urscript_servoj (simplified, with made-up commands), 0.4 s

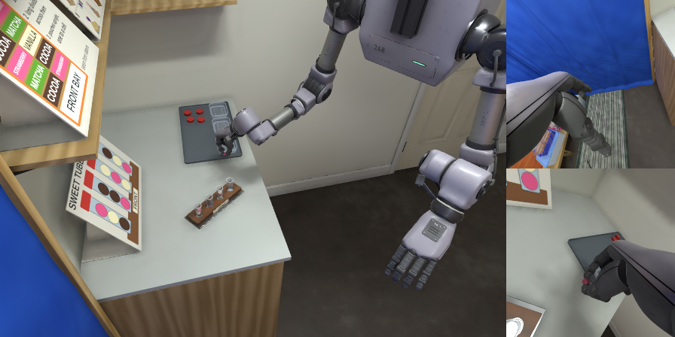R joints -6 12 90 -25 -83 95, 371 -448 106, 5 2 -100, 0 -100 -2, 3, tips 15 33 125, 21 58 126, 5 44 68, -12 41 60, -27 39 54. L joints 4 13 127 11 -93 8, 457 313 314, 0 0 -100, -100 0 0, 96, tips 15 12 123, 26 -105 124, 5 -106 125, -16 -106 122, -40 -102 103. Torso joints 779. Base. Camera 1023 394 1040, -50 -52 -70, -72 69 0
right: servoj([-0.0964, 0.2010, 1.5759, -0.4295, -1.4552, 1.6559])
right: rq_move(247)
right: set_thumb([0.015, 0.033, 0.125])
right: set_index([0.021, 0.058, 0.126])
right: set_middle([0.005, 0.044, 0.068])
right: set_ring([-0.012, 0.041, 0.060])
right: set_little([-0.027, 0.039, 0.054])
left: servoj([0.0626, 0.2346, 2.2182, 0.1936, -1.6211, 0.1400])
left: rq_move(0)
left: set_thumb([0.015, 0.012, 0.123])
left: set_index([0.026, -0.105, 0.124])
left: set_middle([0.005, -0.106, 0.125])
left: set_ring([-0.016, -0.106, 0.122])
left: set_little([-0.040, -0.102, 0.103])
set_torso([0.779])
set_base([0.000, 0.000, 0.0000])

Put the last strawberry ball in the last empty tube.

right: servoj([0.0763, -0.0129, 1.4120, -0.6528, -1.4986, 1.6264])
right: rq_move(255)
right: set_thumb([0.017, 0.040, 0.124])
right: set_index([0.020, 0.051, 0.123])
right: set_middle([0.005, 0.044, 0.067])
left: servoj([0.0626, 0.2360, 2.2183, 0.1969, -1.6210, 0.1419])
set_base([0.000, 0.000, 0.0003])
